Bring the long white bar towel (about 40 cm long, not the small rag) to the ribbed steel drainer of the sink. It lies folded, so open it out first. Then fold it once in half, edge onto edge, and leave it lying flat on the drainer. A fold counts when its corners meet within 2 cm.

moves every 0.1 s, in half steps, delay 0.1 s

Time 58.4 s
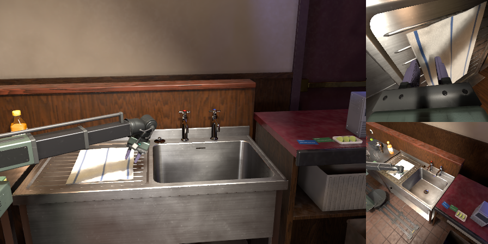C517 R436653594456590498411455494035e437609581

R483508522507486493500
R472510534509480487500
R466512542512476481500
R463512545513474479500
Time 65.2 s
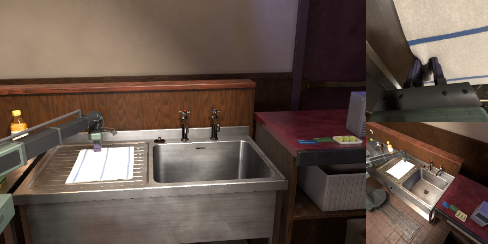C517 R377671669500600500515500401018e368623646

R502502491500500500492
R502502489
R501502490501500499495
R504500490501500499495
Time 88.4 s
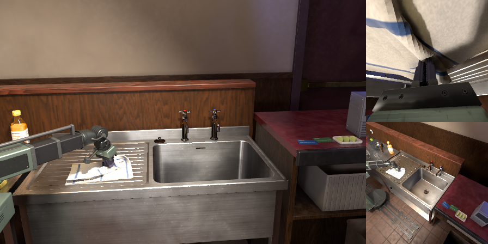C517 R408668610517595525417500555004e384621579

hold
hold
R499500501
hold
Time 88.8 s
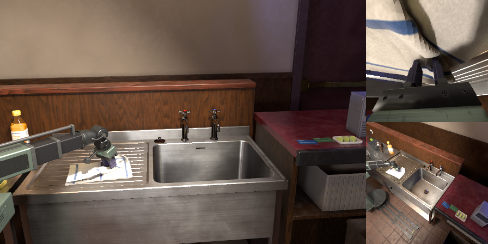C517 R408668610517595525417500555026e384621579

R500500500501500499500
R499496501505500494500
R497492503511500491503
R497486503519500488500
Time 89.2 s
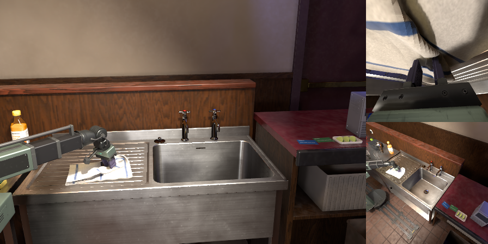C517 R408667610520594529417501555026e382621577

R497480503525500484500
R497474500527500481500
R497470500527500481500
R497468503527500481500
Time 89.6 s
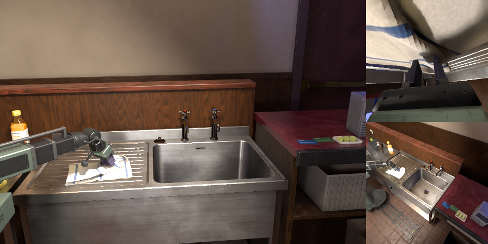C517 R407663610530584544417500555029e377621571

R500468500526500483507
R515480492516502491500
R529492486507504498507
R534506482497506506500
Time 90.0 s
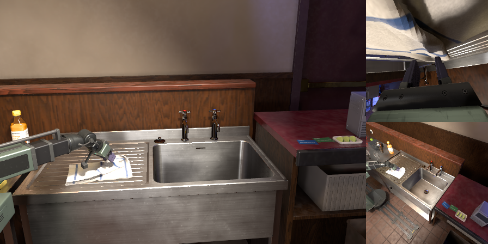C517 R410657609538574556418499557043e375621563

R532514483489508509503
R525518487485508508500
R518516492486508506500
R510508495492504503500
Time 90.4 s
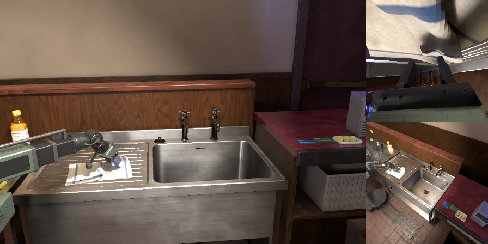C517 R415660606536580548421500561046e380621565

hold
hold
hold
hold
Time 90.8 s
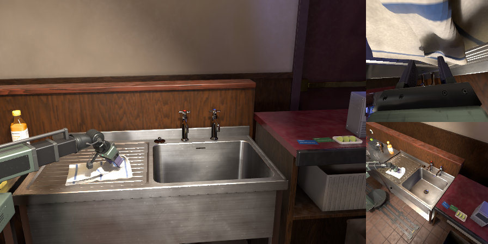C517 R416661606536581546421500562046e381621566

R500502500
hold
hold
hold
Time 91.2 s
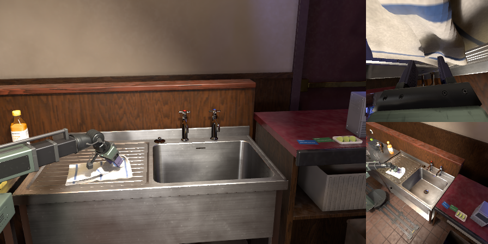C517 R416661606536581546421500562046e381622566

R497506500496502504494
R496514499489506509500
R494520497482510514500
R493524496478510518500
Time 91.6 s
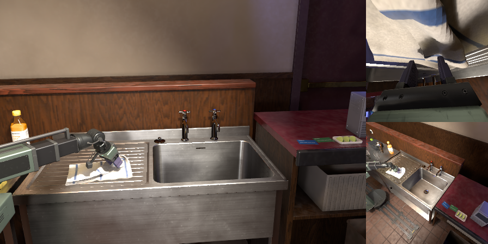C517 R415663606533585540423500564043e382622567

R494524497477506520500
R499522499476502521500
R500518500476500524500
R499514501476500524500
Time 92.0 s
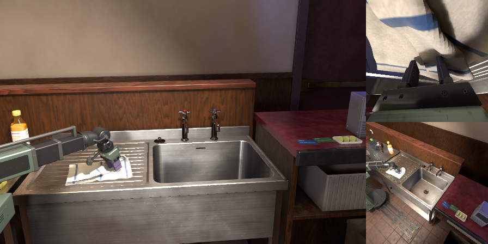C517 R415669605518596520426500567040e389622577

R499510501474500523500
R501506501476500521500
R501504501481500518500
R500502500487500512500
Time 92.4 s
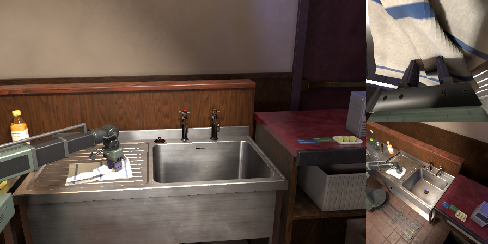C517 R414670605504600505426500567040e395622584

R500502500492500506500
hold
hold
R500500500499500499490
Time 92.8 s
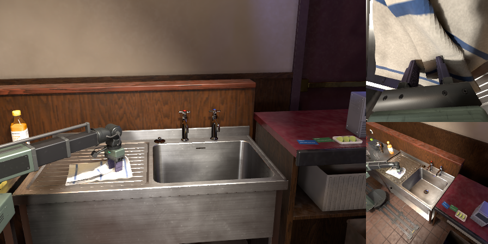C517 R414670605500600500426499567040e398622587

hold
hold
hold
hold
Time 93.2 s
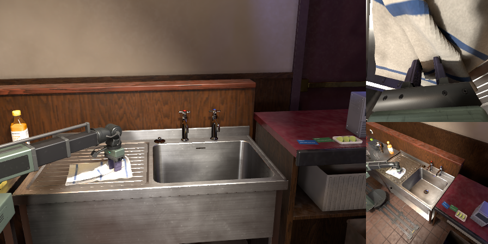C517 R414670605500600500426500567030e398622587

hold
R501500501501500499492
R499500504
R496500504499500499490
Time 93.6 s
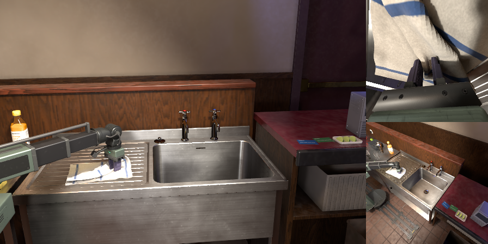C517 R414670605500600501426499567022e397622587

R493500507
R493500507500498500494
R492500509501498499494
R493500507
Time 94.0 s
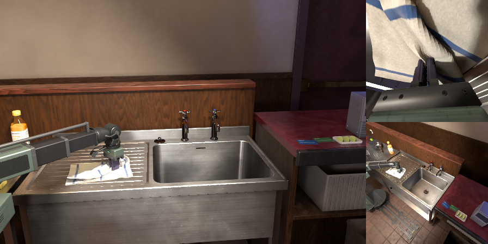C517 R412670607500600500426500567005e396622588

R493500507500500500500
R495502506
R496502504500500500490
hold
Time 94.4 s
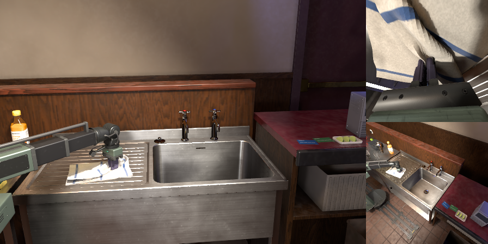C517 R411670608500600500426500567004e395622589

hold
hold
hold
R501500501504502504500
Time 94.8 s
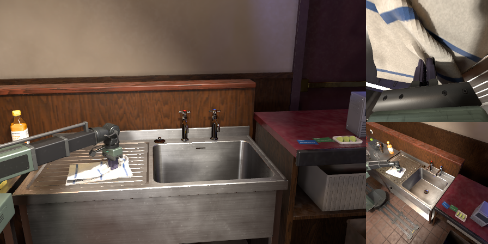C517 R411670608500600500426500567004e395622589

R503500500510502509500
R504498498516502515500
R504496496519504517500
R504492496520504520500
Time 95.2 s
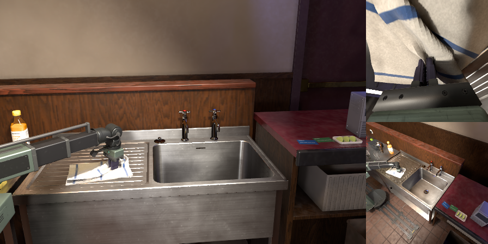C517 R412670608491599508427488568004e398622586

R505490494521504521500
R508486494522506520500
R508484491522510520500
R509482490521510519500
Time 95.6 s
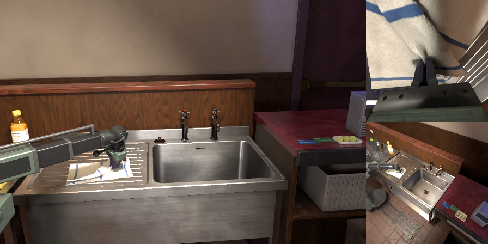C517 R413667606476593526435464568004e406622577

R511480488521510519500
R513480485519514517500
R516480482518516516500
R517480481518518513500
